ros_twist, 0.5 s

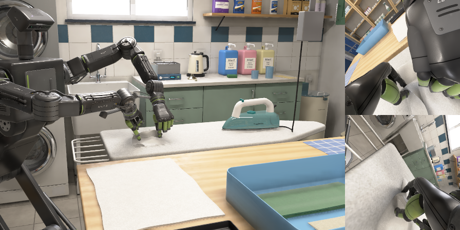R 471 165 16, 29 26 -92, -65 76 0, 26, tips 15 19 124, 15 75 125, 6 43 74, -9 40 66, -21 39 59. L 557 216 14, 2 1 -100, -76 65 0, 2, tips 14 -26 124, 19 -41 122, 7 -45 63, -10 -43 56, -22 -42 51. Camera 1248 -1046 462, -44 87 -24, 89 45 1

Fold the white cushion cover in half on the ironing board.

right_twist: {linear: {x: 0.002, y: -0.001, z: 0.005}, angular: {x: 0.00, y: 0.00, z: 0.00}}
right_gripper: {position: 0.019}
right_thumb: {thumb_x: 0.000, thumb_y: 0.010, thumb_z: 0.000}
right_index: {index_x: 0.000, index_y: -0.008, index_z: 0.000}
right_middle: {middle_x: 0.000, middle_y: 0.000, middle_z: 0.000}
right_ring: {ring_x: 0.000, ring_y: 0.000, ring_z: 0.000}
right_little: {little_x: 0.000, little_y: 0.000, little_z: 0.000}
left_twist: {linear: {x: 0.000, y: 0.000, z: 0.000}, angular: {x: 0.00, y: 0.00, z: 0.00}}
left_gripper: {position: 0.000}
left_thumb: {thumb_x: 0.000, thumb_y: 0.000, thumb_z: 0.000}
left_index: {index_x: 0.000, index_y: 0.000, index_z: 0.000}
left_middle: {middle_x: 0.000, middle_y: 0.000, middle_z: 0.000}
left_ring: {ring_x: 0.000, ring_y: 0.000, ring_z: 0.000}
left_little: {little_x: 0.000, little_y: 0.000, little_z: 0.000}
